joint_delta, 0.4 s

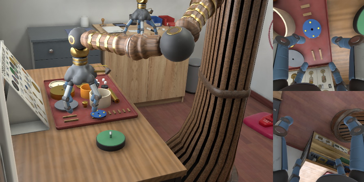R joints 105 105 -124 142 72 -58 -53, 297 -499 160, 0 0 -100, 0 100 0, 195, tips 0 -110 179, 109 0 179, 0 109 179, -109 0 179. L joints 64 70 -101 104 68 -85 4, 626 345 82, 0 0 -100, -77 64 0, 116, tips 0 68 179, 67 0 179, 0 -68 179, -67 0 179. Torso joints 423. Base. Camera 521 1506 681, -10 -90 -42, -100 9 4

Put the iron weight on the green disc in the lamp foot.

R501502501501502501499500t500500500i500500500m500500500r500500500 L377489536424499495564501t500500500i501500500m500499500r500500500 T499 B500500500
